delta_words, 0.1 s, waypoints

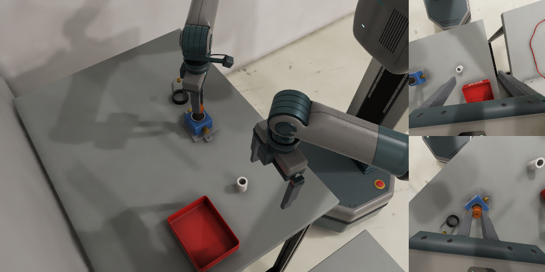R -23 931 752, 0 100 0, -26 0 -97, 24. L 155 829 441, 0 100 0, 44 0 -90, 128. Camera 1041, 0 82 57, 100 0 0

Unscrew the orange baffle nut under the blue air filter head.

R right 0 ccw 61 close 10 L right 0 tipaway 0
